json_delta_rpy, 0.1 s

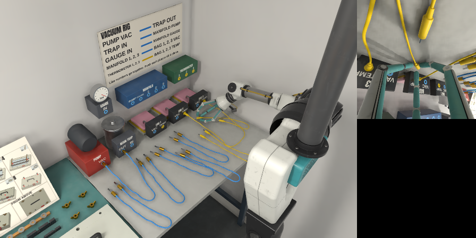R 643 -499 17, 61 34 -72, -22 94 27, 21, tips 0 -17 199, 14 8 199, -15 8 199. Base. Camera -149 555 1101, 51 -57 -64, -74 -67 0

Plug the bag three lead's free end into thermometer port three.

{"arm": {"position": {"x": 0.5, "y": 0.3, "z": 0.2}, "rotation": {"roll": 0.0, "pitch": -0.1, "yaw": 0.4}, "grip": 0.14, "index": {"index_x": 1.5, "index_y": -0.1, "index_z": 1.0}}}
